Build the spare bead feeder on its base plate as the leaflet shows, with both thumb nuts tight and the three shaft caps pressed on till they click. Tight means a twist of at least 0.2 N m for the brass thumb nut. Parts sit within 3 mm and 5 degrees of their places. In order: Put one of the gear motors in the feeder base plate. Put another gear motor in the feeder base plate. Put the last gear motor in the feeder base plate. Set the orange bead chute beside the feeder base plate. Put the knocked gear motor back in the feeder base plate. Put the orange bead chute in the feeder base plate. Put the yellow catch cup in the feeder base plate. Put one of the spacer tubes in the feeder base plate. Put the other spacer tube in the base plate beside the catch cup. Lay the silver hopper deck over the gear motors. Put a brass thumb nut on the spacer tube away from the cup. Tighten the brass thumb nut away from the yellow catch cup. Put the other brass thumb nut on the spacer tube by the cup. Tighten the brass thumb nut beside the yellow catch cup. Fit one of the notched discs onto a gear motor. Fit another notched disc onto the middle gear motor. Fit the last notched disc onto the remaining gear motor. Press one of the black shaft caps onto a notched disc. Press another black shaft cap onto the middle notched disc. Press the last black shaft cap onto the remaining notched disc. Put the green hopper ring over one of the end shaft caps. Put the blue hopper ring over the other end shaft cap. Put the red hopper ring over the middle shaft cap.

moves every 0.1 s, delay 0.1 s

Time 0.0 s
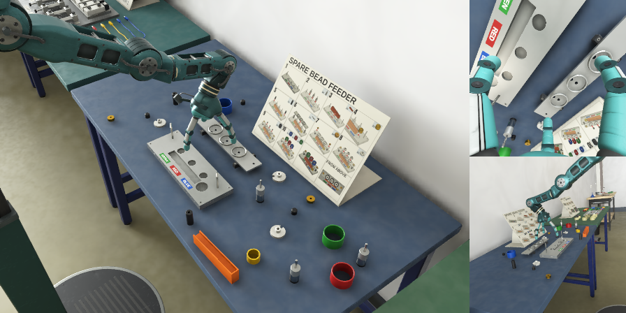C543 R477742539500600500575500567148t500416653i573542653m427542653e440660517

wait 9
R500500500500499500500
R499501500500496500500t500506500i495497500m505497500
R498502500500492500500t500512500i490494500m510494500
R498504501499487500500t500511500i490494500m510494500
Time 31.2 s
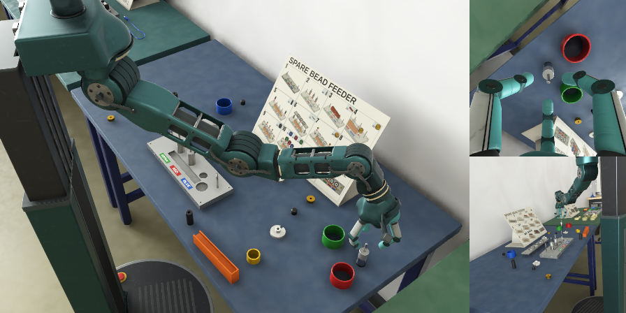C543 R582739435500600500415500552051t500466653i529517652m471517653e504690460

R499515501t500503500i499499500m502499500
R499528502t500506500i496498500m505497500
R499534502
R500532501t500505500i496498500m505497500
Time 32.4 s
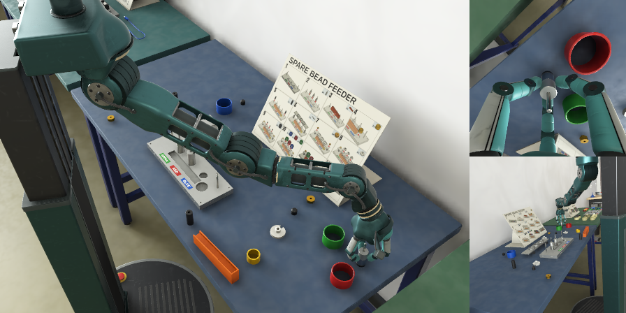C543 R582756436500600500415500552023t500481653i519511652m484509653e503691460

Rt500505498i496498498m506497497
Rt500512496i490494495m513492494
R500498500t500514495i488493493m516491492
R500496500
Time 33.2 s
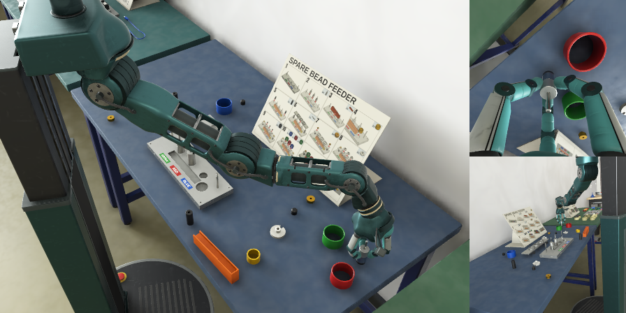C543 R582752436500600500415500552019t500483653i517510652m485508652e503692461

Rt500515493i485491492m517489490
Rt500516492i483490490m519488488
Rm519488488
R500496500m519488488e500496499
R500490500i483490490m519488488e500490500
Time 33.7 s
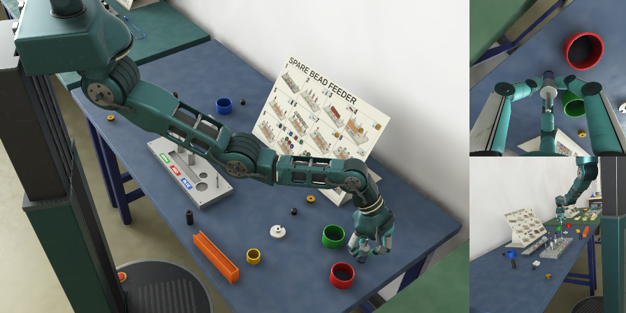C543 R582752436500600500415500552019t500483653i517510652m486508653e503692461

R500483500e500484500
R500478500e499481500
R499473500e499480500
R499474500e499479500
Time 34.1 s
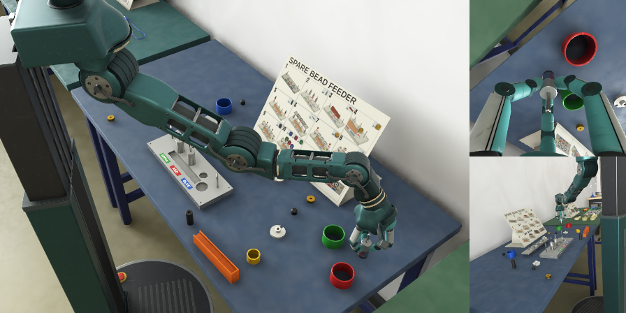C543 R582745436500600500415500552019t500483653i517510652m486508653e503686460

R499478500m518488488e500479500
R500480500i483489490m518488488e500479500
R500479500i483489490m518488488e500479500
R500479500i483489490m518488489e500479500
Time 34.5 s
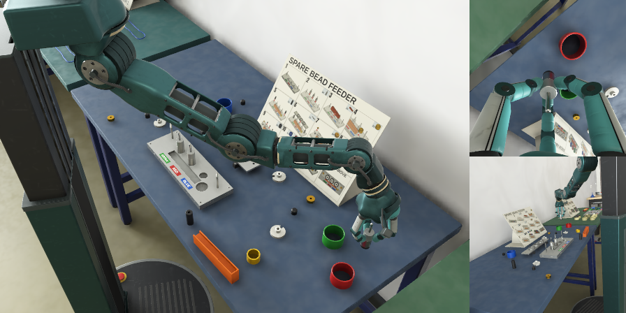C543 R582735436500600500415500552019t500483653i517510652m486508652e503677461

R500480500i483489490m518488489e500480500
R500481500i483489490m518488489e500480500
R500480500i483489490m518488489e500480500
R500479500i483489490m518488489e500480500
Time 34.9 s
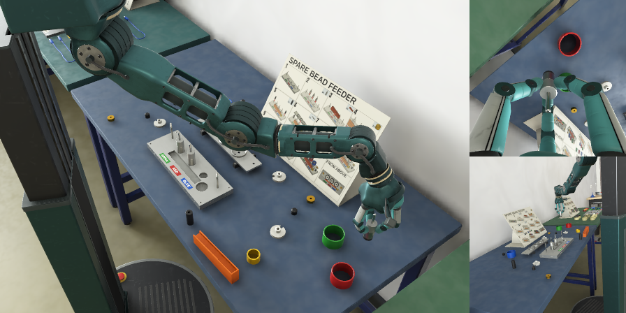C543 R582726436500600500415500552019t500483653i517510652m486508652e503668460

R500481500i483489490m518488489e500481500
R500482500i483489490m518488489e500481500
R500483500i483489490m518488489e500481500
R500486500i484489490m518488489e500481500
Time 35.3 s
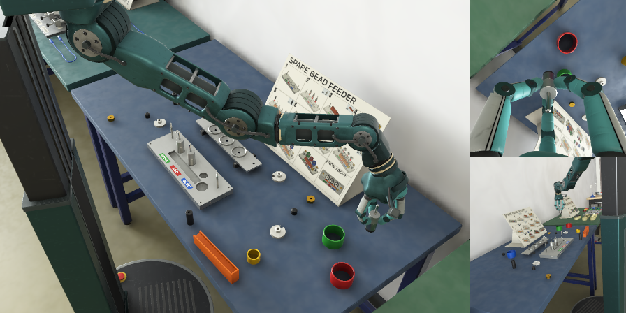C543 R582718436500600500415500552019t500483653i517510652m486508652e503659460

R499492500i484489490m518487489e499487500
Ri484489490m518487489
Ri484489491m518487489
Ri484489491m518487489
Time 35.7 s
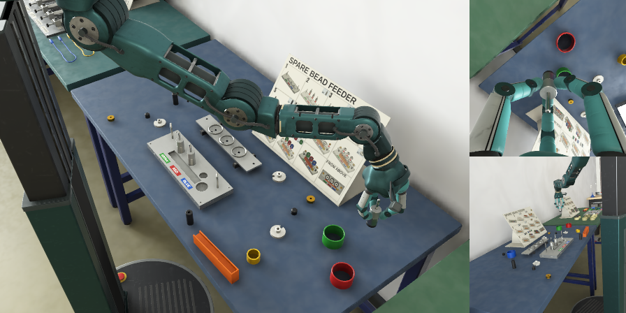C543 R582714436500600500415500552019t500483653i517510652m486508653e503654460

Ri484489491m518487489
Ri484489491m518487489
R495500507i484489491m518487489
R487503516500499500500i484489491m518487489
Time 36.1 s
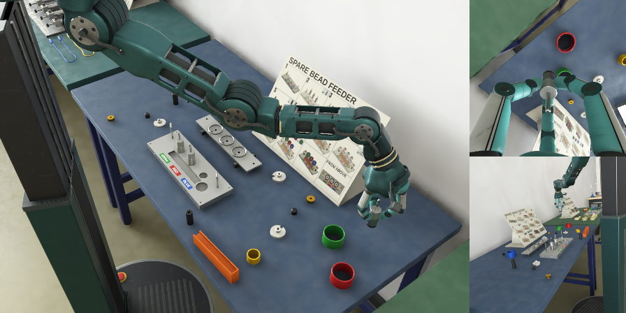C543 R582714436500600500415500552019t500483653i517510652m486508653e503654460

R477507527500498500500i484489491m518487489
R469509536500498500500i484489491m518487489
R463510540500498500500i484489491m518487489
R462510540500498500500i484488491m517487489
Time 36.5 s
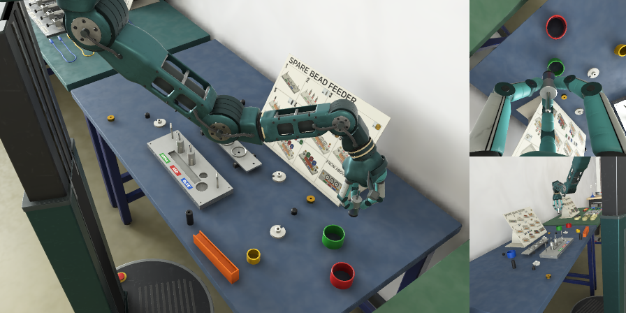C543 R571717448500600499413501550019t500483653i517510652m486508653e493669467

R462511540501498501500i484488491m517487489
R462511539501497501500i484488491m517487489
R461511538500497501500i484488490m517487489
R460511538500498501500i484488490m517487489
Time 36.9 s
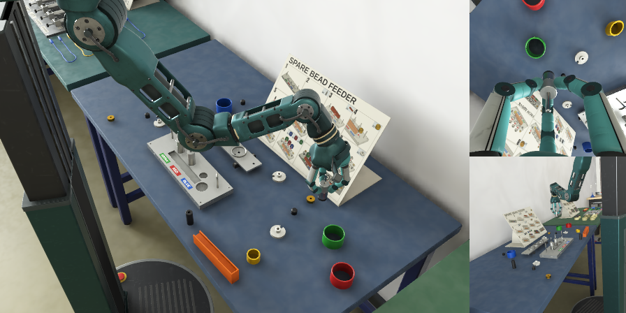C543 R554722465501600500411501546019t500483653i517510652m486508653e477683475

R459511537500498501500i484488490m517487489
R458511535501498501500i484488491m517486489
R457512533501497501500i484488491m517486489
R456512532i484488491m517486489
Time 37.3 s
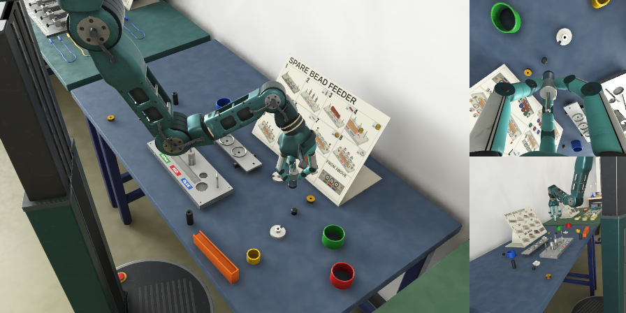C543 R536727481501600500410501544019t500483653i517510652m486508653e461691481

R455511530500498501500i484488490m517486489
R454511529500497501500i484488490m517486489
R453511527i484488490m517486489
R452511526501498500500i484488490m517486489
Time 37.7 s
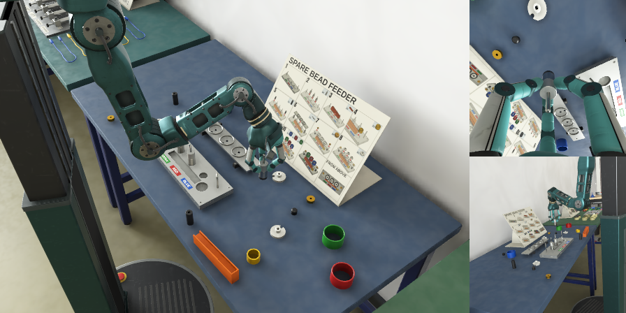C543 R517732494500600500408501540019t500483653i517510652m486508653e443696482

R452511525501497500500i484488491m517486489
R451511524500497501500i484488491m517486489
R451511523500498501500i484488490m517486489
R451513522500498501500i484488490m517486489
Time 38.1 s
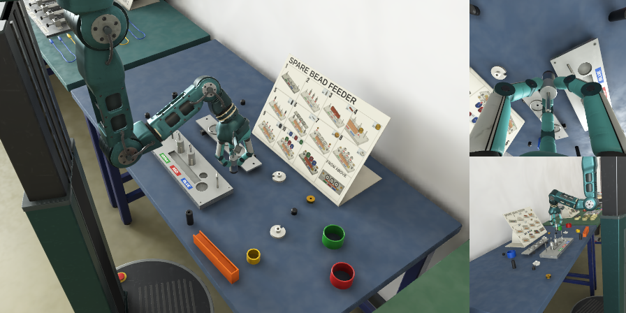C543 R495736505501600499407501537019t500483653i517510652m486508653e428697476

R454516520501498501500i484488490m517486489
R460519517501498501500i484488490m517486489
R471521512i484488490m517486488
R483520507500499501500i484488490m517486488
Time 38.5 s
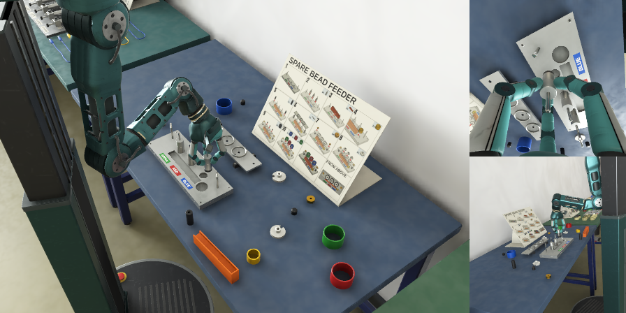C543 R477744513501600500406501534019t500483653i517510652m486508653e422696467

R492515504i484488491m517486489
R498507502501499501500i485488491m517485489
Ri485488490m517485489
Ri484488490m517485489
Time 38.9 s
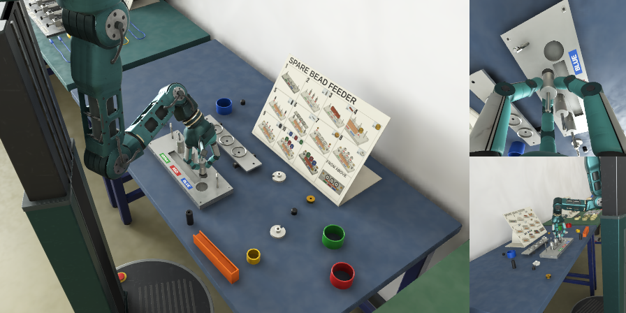C543 R474749514500600500406500533019t500483653i517510652m486508653e422696464

Ri485488490m517485488
R500501500i485488490m517485488
R501503501i485488491m517485489
R502504501t500517492i485488491m517485489
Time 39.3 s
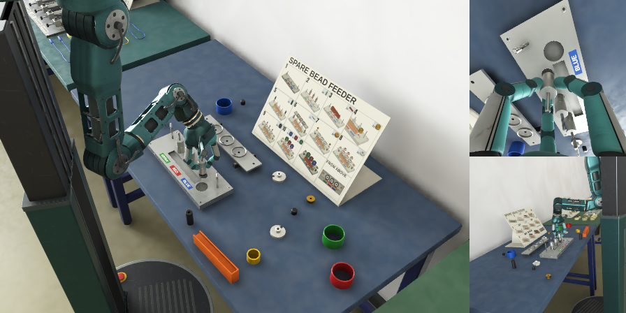C543 R474749514500600500406500533019t500483653i517510651m486508653e422695464

R501504501i485488491m517485489
R500505500i485488491m517485489
R500505500t500516492i485488491m517485489
R500505500i485488491m517485489
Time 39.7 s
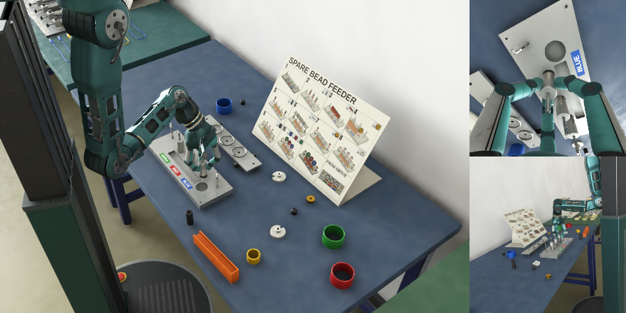C543 R474751515500600500406500533019t500483653i517510652m485508653e422696465

R500505500i485488491m517485489
R500504500i485488491m517485489
Ri485488491m517485488
Ri485488491m517485488
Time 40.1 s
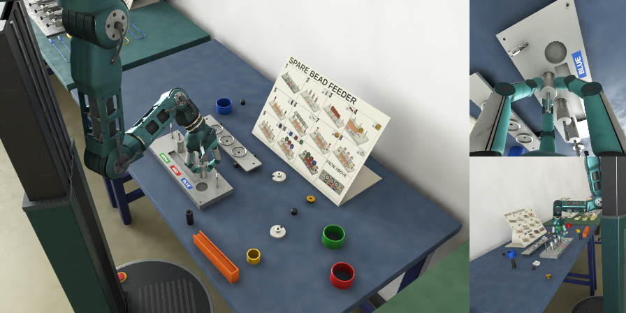C543 R474753515500600500406500533019t500483653i517510652m485508653e422696465

Ri485488491m517485489
Ri486488491m517487489
Rt500508497i493494497m508493496
R500500500t500499500i500500501m500500501
Ri501500500m499500500
R500499500t500499499i501501499m499501499
Rt500498499i501501499m499501499
R500497500t500497500i502501500m498501500
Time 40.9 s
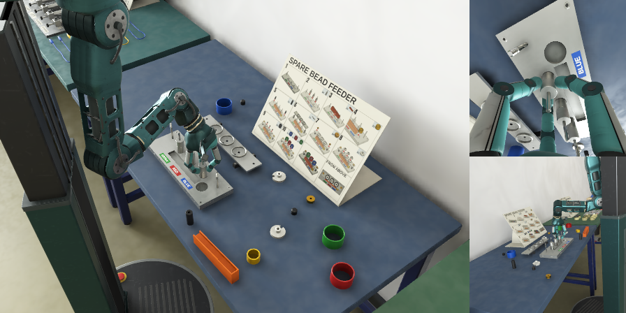C543 R474753515500600500406500533023t500481653i519511652m484509653e422696465

R500489500t500491500i508505500m492505500
R500478500t500487500i512507500m487507499
R501470497500505500500t500484500i516509501m485509500
R502468491500512500500t500483500i516509501m484509500
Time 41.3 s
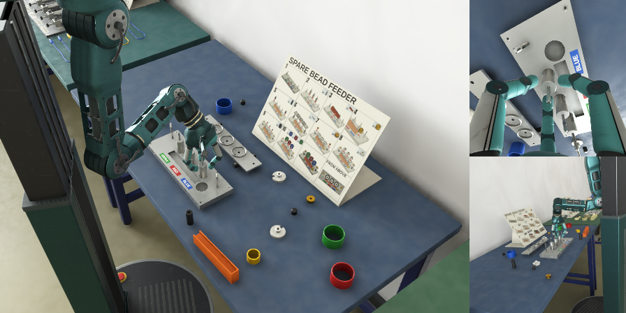C543 R474748515500600500406500533040t500472652i526515652m477513653e422696465

R503473483500517500500i510506500
R505482475499519501500i504502500
R506489469499520501500
R506495467500520500500
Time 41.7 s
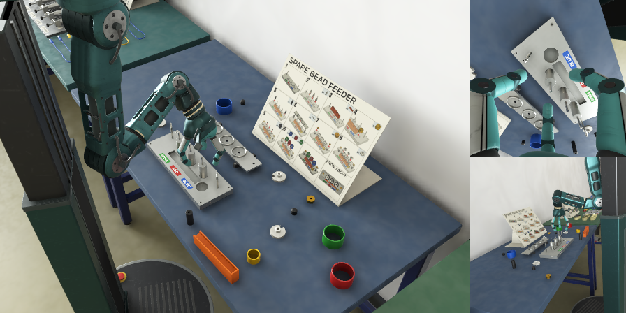C543 R475737508500600501415500553073t500455653i540523653m462522653e421696466

R505499466499519500500
R505501465499519500500
R505503465499519500500
R504504465499519500500
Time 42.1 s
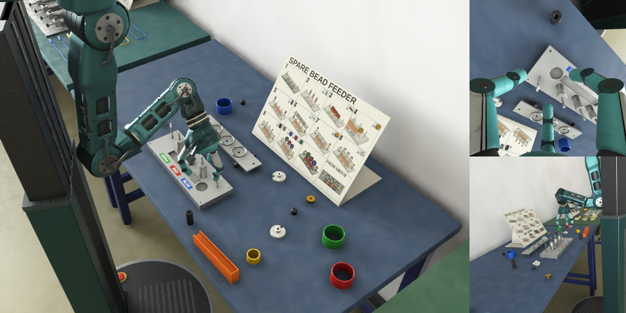C543 R478735493500600501435499576074t500455652i539523653m461522653e416695467

R503504466499519500500
R502503466499519499500
R502503465499520499500
R500504465499520500500
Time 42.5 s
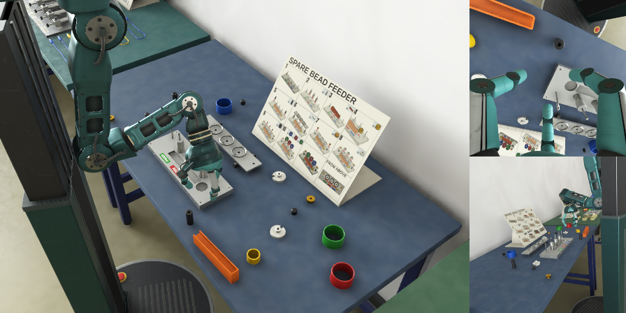C543 R479737478500600501459499591074t500455652i539523653m461522653e412695471

R499504465499519500500
R498503466499519500500
R497503466499519500500
R495504465499519500500
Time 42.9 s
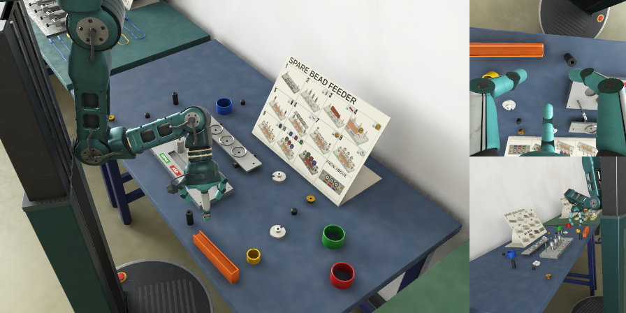C543 R478738463500600501487499599074t500455652i539523653m461522653e412695477

R493504466499519500500
R492504467499519500500
R491503467499519500500
R489503467499519500500
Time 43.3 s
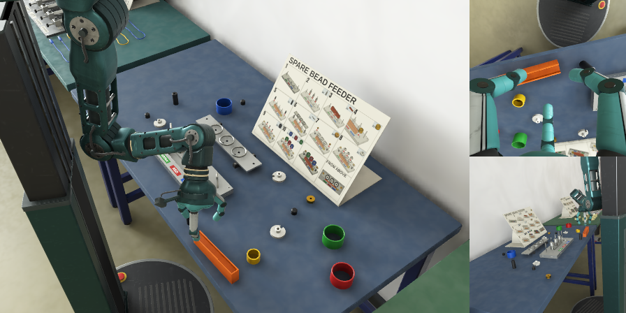C543 R475740448500600501516499599074t500455652i539523653m461522653e416696482

R488503468499519500500
R486504469499520501500
R484504469499520501500
R483504470499519501500
